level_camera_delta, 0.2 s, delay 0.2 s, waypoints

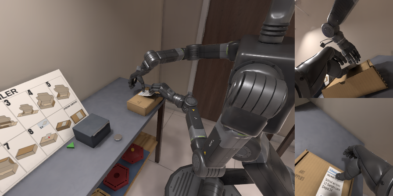R -56 488 854, 6 100 -4, -84 7 54, 74, tips 15 2 125, 21 91 125, 4 92 125, -12 92 122, -28 93 108. L 42 470 789, -75 46 48, 40 89 -22, 16, tips 15 -30 124, 21 -61 126, 4 -60 125, -12 -61 122, -28 -63 109. Base. Camera 1364, 1 55 84, 100 -1 0

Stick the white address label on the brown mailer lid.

R500510499500500500499t500500500i500501500m500500500r500500500l500501500 L500500500501500501499t501499500i500500500m500500500r500501500l499501500 B500500500
